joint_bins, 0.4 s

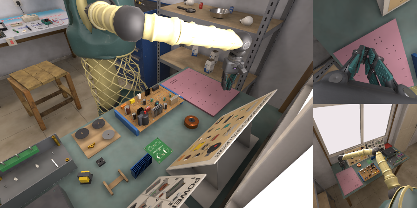R joints 107 51 62 87 101 75 -70, 832 -391 103, 1 0 -100, -98 -21 -1, 14. Torso joints 581. Base. Camera 644 -1177 629, -18 71 -68, 97 24 0

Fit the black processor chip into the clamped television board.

141 162 122 176 115 132 184 21 127 128 128 128
